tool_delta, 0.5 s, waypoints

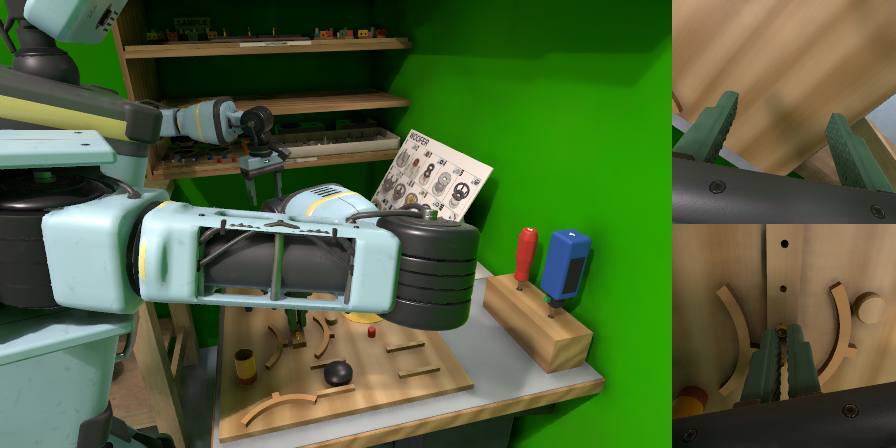R -85 460 585, -1 100 0, 89 0 47, 7. L -207 386 1035, 0 100 0, -73 0 -69, 72. Base. Camera 505, -1 42 91, 100 3 0

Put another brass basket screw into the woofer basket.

R509503415500500503493 B500500500
